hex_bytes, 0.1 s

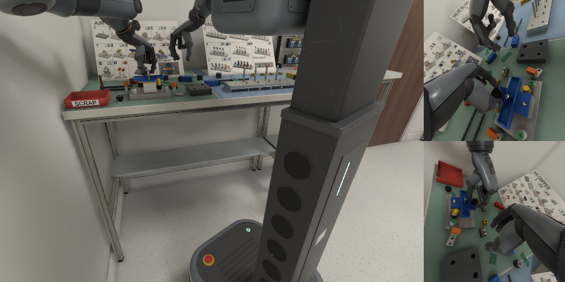R -118 116 915, 0 100 -1, -92 0 39, 36, tips 17 20 124, 26 73 125, 6 73 125, -13 40 66. L -252 160 866, 0 100 -2, -44 -1 -90, 13, tips 17 -26 124, 25 -69 125, 6 -43 70, -13 -40 62. Base. Camera 1104, 0 48 88, 100 -1 0

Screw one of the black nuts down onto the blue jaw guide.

8008008008008008009E480080080080080080080080080080080080080280C7FD80C7FD68CE6880080080080380D801800800800800800800800800800
